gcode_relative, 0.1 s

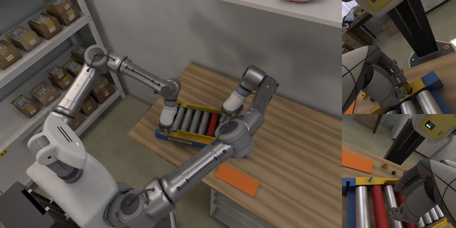R 664 -266 157, -1 0 -100, -94 34 1, 36, tips 14 24 134, 25 77 135, 7 76 135, -11 43 71. L 482 -14 103, 1 0 -100, 95 31 1, 9, tips 16 -37 132, 26 -61 134, 5 -63 134, -11 -47 60. Base. Camera 59 -505 1103, 41 43 -80, 59 -80 -12

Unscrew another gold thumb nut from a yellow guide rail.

T1 G91 G1 X0.0 Y0.0 Z0.0 A0.0 B0.0 C0.0 S36.0
T2 G91 G1 X0.0 Y0.0 Z0.0 A0.2 B0.0 C8.5 S0.0
